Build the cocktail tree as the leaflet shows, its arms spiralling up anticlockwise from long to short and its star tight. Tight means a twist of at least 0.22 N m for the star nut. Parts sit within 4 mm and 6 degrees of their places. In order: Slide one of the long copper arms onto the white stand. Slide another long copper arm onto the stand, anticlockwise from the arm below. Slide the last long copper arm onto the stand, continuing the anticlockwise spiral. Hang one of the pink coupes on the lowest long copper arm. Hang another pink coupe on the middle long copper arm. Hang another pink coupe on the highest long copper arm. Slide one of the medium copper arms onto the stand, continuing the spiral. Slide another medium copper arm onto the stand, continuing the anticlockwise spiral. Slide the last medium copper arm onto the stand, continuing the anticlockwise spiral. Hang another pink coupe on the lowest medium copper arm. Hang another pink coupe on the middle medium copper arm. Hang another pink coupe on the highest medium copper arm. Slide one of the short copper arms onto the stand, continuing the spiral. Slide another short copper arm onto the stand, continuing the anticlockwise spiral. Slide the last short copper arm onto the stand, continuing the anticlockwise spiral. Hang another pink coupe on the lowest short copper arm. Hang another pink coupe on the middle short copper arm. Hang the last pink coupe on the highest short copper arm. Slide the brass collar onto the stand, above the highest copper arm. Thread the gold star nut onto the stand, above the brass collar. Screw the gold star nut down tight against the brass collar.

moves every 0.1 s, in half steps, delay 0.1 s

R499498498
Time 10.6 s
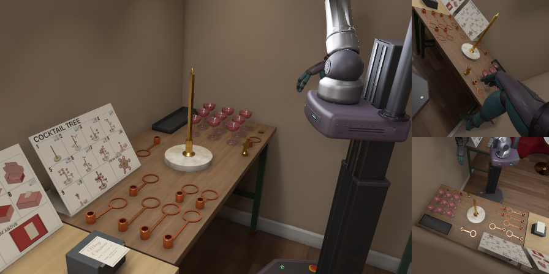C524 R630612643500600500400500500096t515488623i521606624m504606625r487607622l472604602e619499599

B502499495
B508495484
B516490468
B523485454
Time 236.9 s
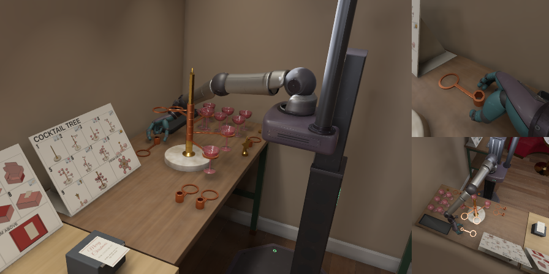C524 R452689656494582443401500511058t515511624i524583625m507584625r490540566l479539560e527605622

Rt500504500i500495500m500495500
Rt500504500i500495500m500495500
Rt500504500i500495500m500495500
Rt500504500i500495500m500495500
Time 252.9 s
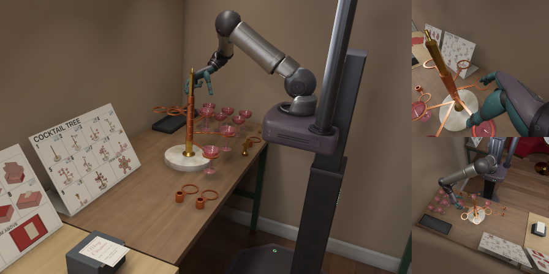C524 R503624650501586449400500498095t515492624i524602626m506602625r490541566l478539560e526543603

R548530593526482503500e509538562
R550530593528482503500e511538561
R553530592528482503500e516538560
R551530592528484503500e520538559
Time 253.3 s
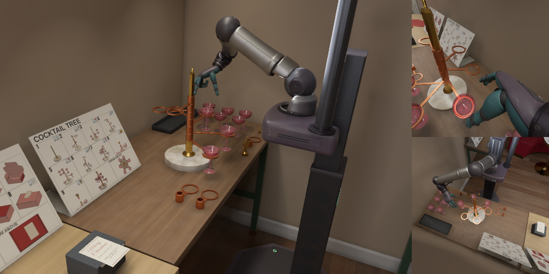C524 R510629664504592461401500489094t515492624i524602626m506602625r490541566l478539560e527548611

R549532591528484505500e523538562
R549536591525484506500e525540562
R549540589525484506500e529542563
R548546587525484506500e532546562
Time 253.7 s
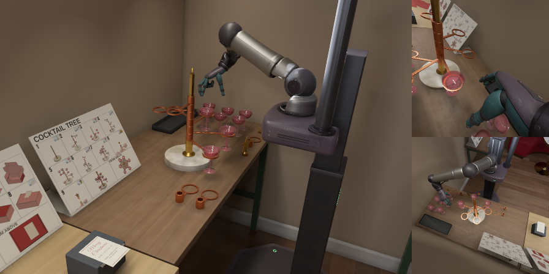C524 R519634681505597476402500480094t515492624i524602626m506602625r490541566l478539560e531554621

R547552582525484506500e535550558
R544560577523484506500e535554557
R542570571521486507500e536558555
R535578557517490506500e531558547
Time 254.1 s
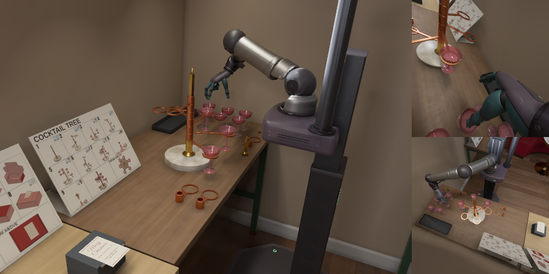C524 R526643696503599490405500470094t515492624i524602626m506602625r490541566l478539560e537562631

R527580540513492505500e526556536
R515572522e518550525
R507560512506498501500
R501544502
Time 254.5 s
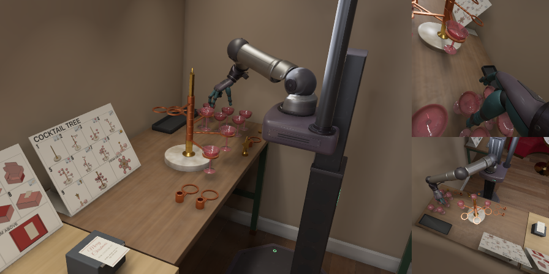C524 R531658705500600499406500465094t515492624i524602626m506602625r490541566l478539560e542574639

R502530499
R500516498
hold
R500500498
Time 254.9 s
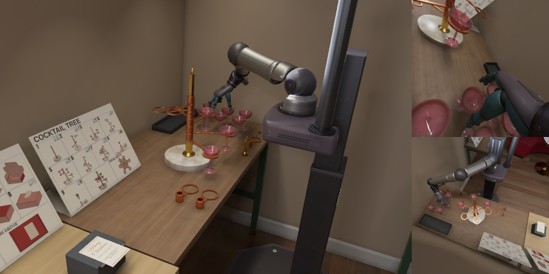C524 R531663705500600500406500465094t515492624i524602626m506602625r490541566l478539560e543576640

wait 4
R499498496
hold
hold
hold
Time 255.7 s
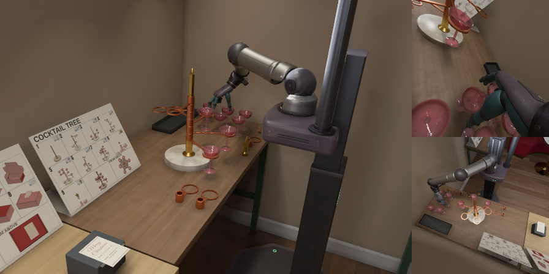C524 R531664705500600500406500465094t515492624i524602626m506602625r490541566l478539560e543576640

hold
R500500498
R500506498
R498516500
R498522500
R500526500
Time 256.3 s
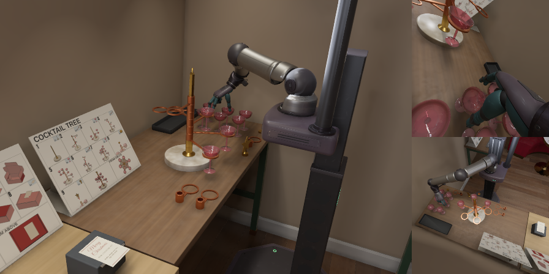C524 R531665705500600500406500465094t515492624i524602626m506602625r490541566l478539560e543577640

R500526498
R500520498
R500514498
R500506498
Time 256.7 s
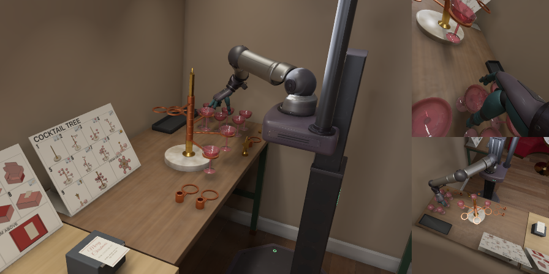C524 R531669705500600500406500465094t515492624i524602626m506602625r490541566l478539560e544580641

hold
hold
Rt500504500i500498500m500495500
hold
Rt500504500i500497500
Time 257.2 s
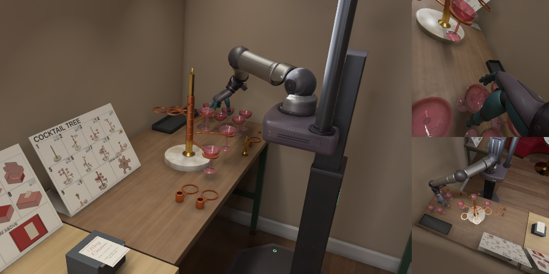C524 R531670705500600500406500465090t515495625i524600626m506599625r490541566l478539560e544580641

Rt500504500i500497500m500495500
Rt500504500i500497500m500495500
Rt500504500i500497500m500495500
Rt500504500i500497500m500495500
Rt500504500m500495500
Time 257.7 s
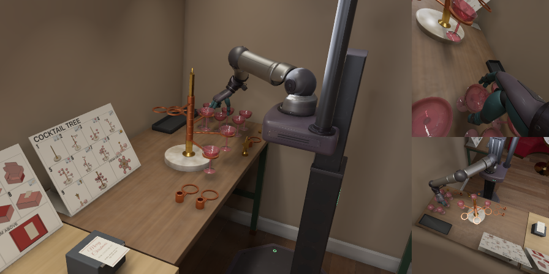C524 R531670705500600500406500465078t515501625i524595626m506592625r490541566l478539560e544580641

Rt500504500i500497500m500495500
Rt500504500m500495500
Rt500499500i500498500m501500500
Ri500498500
Rm500501500
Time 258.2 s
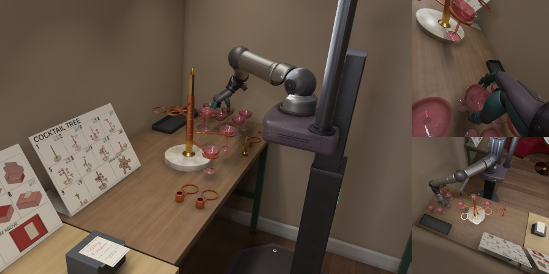C524 R531670705500600500406500465072t515503625i524592626m506588626r490541566l478539560e544580641

Ri500498500
Ri500498500
Ri500498500
Ri500497500
R500496498
R500492498
R500484498t500504500i500501500m500498500
R501476496t500509501i500499500m500496500r500500498l501500498e493492494
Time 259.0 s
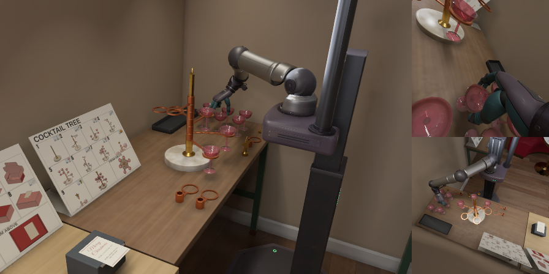C524 R531670706500600500406500465071t515502625i524588626m506589626r490541566l478539560e544579641

R501464496t500512500i500497500m500494499r500500497
R501454496i499495500l501500497
R500444498i499494500m500493499r500500497
R502436499r500500497l501500498
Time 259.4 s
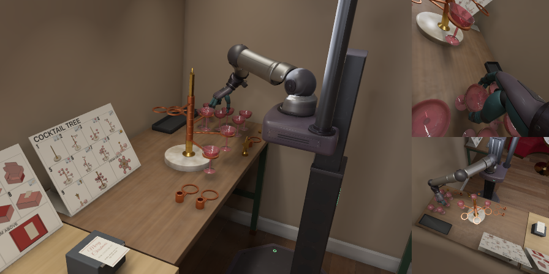C524 R531664705500600500406500465068t515505625i524588626m506588625r490540563l479539557e542576640

R502426499t500510500i500495500l500500498
R501418496r500500497l500500498e495458488
R498412493e492456483
R492408490500498500500r500501497l500501498e491454479
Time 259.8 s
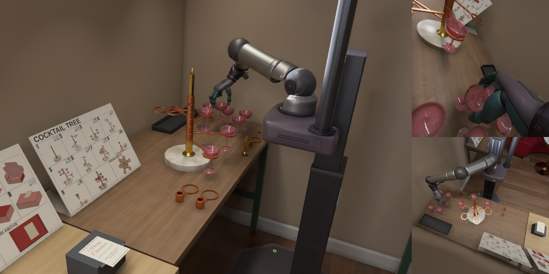C524 R531654705500600500406500465068t515504625i524587626m506587625r490540560l479539555e542570638

R486408484e490452475
R475410477500496500500e487450470
R463414468498496500500r500501498l500501498e482452464
R452420463498494500500e477454459
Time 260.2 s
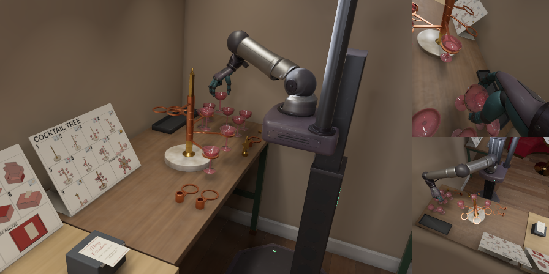C524 R527636703500600500407500463068t515504625i524587626m506587625r490541557l479540553e539559632

R443430456500494500500e474460456
R438440453500492500500r499501499l500501499
R437446449500492500500
R435450448500492500500
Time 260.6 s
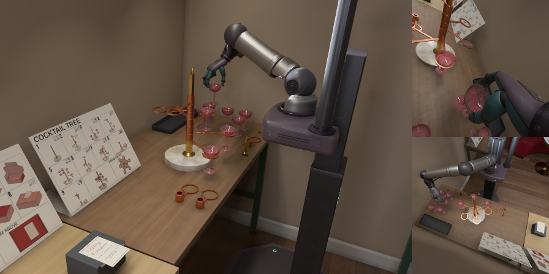C524 R518625696500600500408500460068t515504625i524587626m506587625r490542556l478542551e535553625

R433454446500492500500
R432458445500492500500e475478452
R432460441500492500500e474480450
R435462440500492502500e476480448
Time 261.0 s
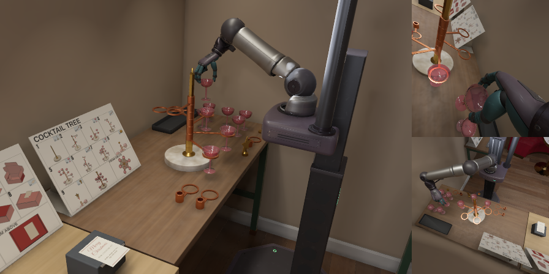C524 R508619688500600500410500456068t515504625i524587626m506587625r490543555l478542551e532549618

R436464436500492502500e479478447
R439466433500492500500e481478446
R440472427500492500500e481480444
R443478423500492500500e482480442
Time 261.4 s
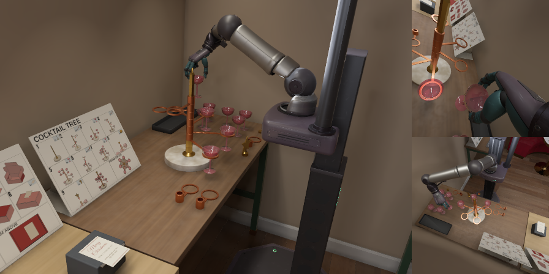C524 R495612676500600500413500451068t515504625i524587626m506587625r490543555l478542551e527544606

R446482420500492500500e484482440
R451488419500492500500e485482438
R455492418500492500500e487482439
R461494418500492500500e489482437
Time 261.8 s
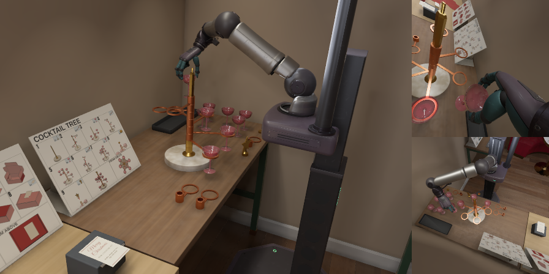C524 R486610665500600500415500448068t515504625i524587626m506587625r490543555l478542551e525541598

R465498419e493486440
R468504426500494502500e493490447
R471508435
R477514446
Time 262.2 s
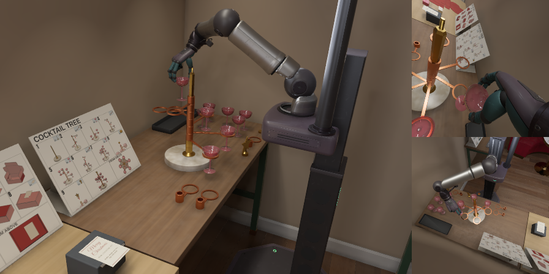C524 R480610651500600500417500445068t515504625i524587626m506587625r490543555l478542551e524538588

R482516458498498500500
R488516468
R491512477
R496510484
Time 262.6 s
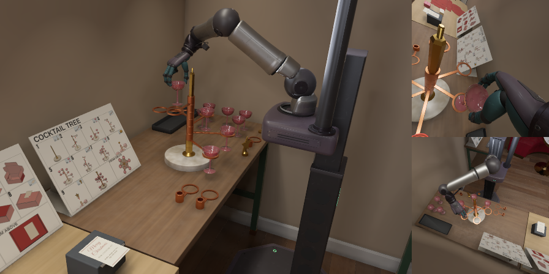C524 R476612643500600499418500443068t515504625i524587626m506587625r490543555l478542551e523538582

R499506489
R499502496
R500500498502500500500
R502498500
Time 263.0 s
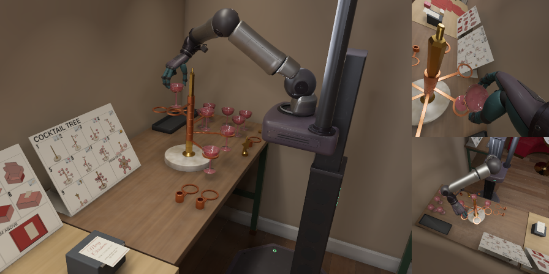C524 R475614641500600499418500443068t515504625i524587626m506587625r490543555l478542551e523538581

hold
hold
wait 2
R503498503t501510500
hold
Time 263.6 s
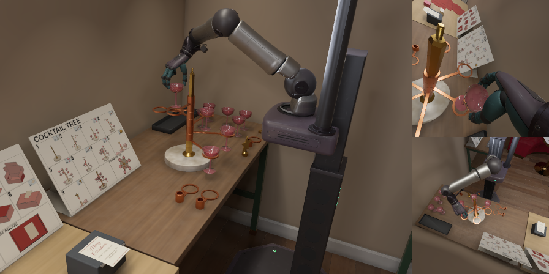C524 R475614641500600500418500443068t515504625i524587626m506587625r490543555l478542551e523538580

hold
R504498501
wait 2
R503500503501500502500
R505500503501500504500
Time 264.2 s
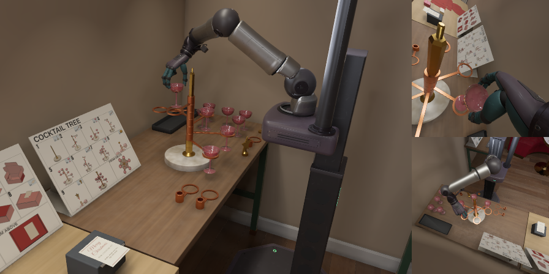C524 R475614641500600500418500443068t516504625i524587626m506587625r490543555l478542551e523538581

R505500505502500507500
R507500506e498504500
R505502505
R503508503501500502500
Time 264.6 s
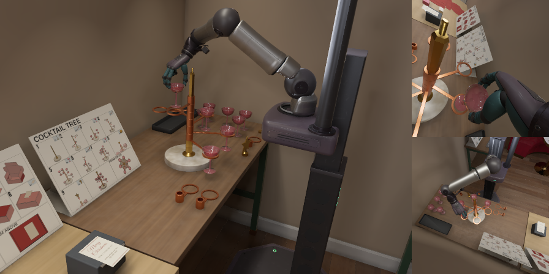C524 R475614642497600501418498443068t516504625i524587626m506587625r490543555l478542551e523537581

R502510500
R502514500
R502514500
R502514500
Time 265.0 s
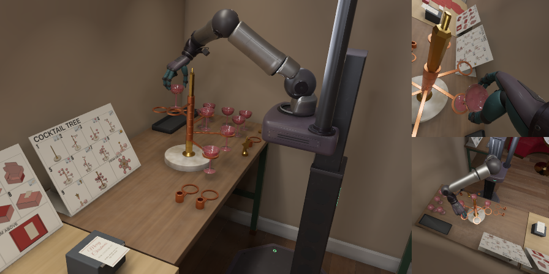C524 R475616643496600501418498443068t516504625i524587626m506587625r490543555l478542551e523538581

R504512501
R504512499
R502514499
R502516499
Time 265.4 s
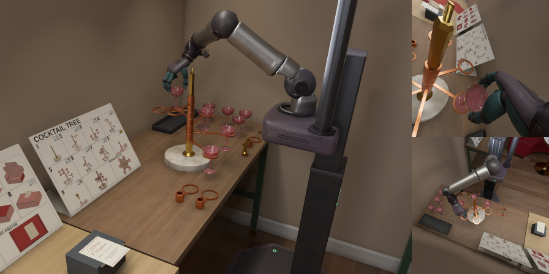C524 R475619643496600502418498443068t516504625i524587626m506587625r490543555l478542551e522539581

R502520500
R502520500
R502516500
hold
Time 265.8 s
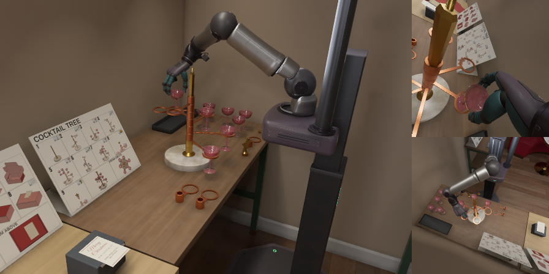C524 R475622643496600501418498443068t516504625i524587626m506587625r490543555l478542551e521540582

hold
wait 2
R502502500
R502510500
R502520500e490516499
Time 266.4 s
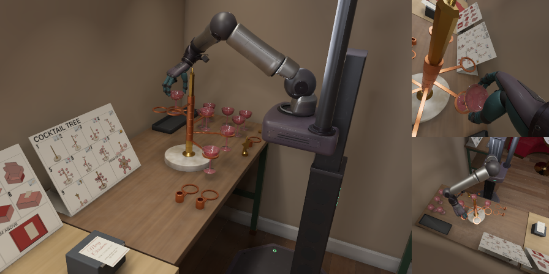C524 R475624643496600502418498443068t516504625i524587626m506587625r490543555l478542551e521541582

R502530499
R502538499502500499500
R502542499
R502540499t499510500
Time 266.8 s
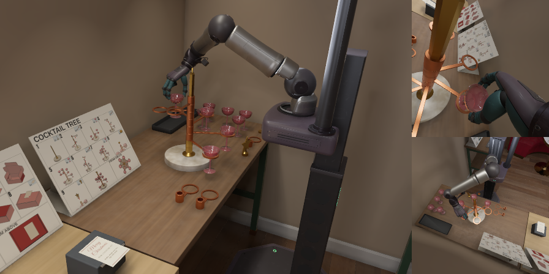C524 R475628643497600502418498443068t516504625i524587626m506587625r490543555l478542551e520544582

R502534499
R502526500
R502518500
R502512500
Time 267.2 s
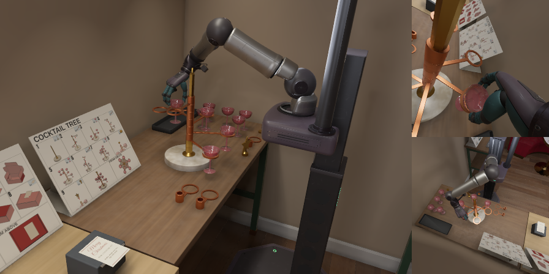C524 R475635642497600503418499443068t515504624i524587626m506587625r490543555l478542551e518546583

R502510499
hold
R502504499
R502502500
